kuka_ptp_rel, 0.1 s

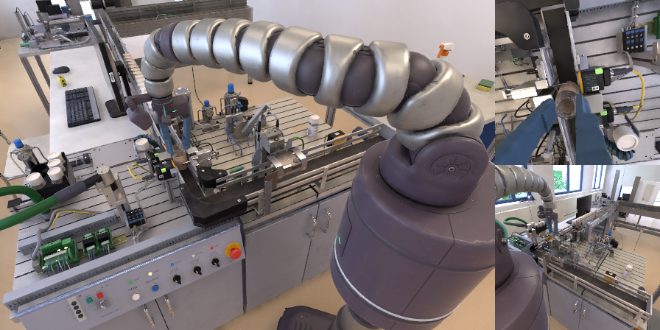R joints -3 29 13 3 -2 26 24, 717 -192 994, 3 -3 -100, 71 70 0, 37. Torso joints 405. Camera 219 498 1604, 24 -73 -64, -95 -31 -1

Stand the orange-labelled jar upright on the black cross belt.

GRIP(0.0)
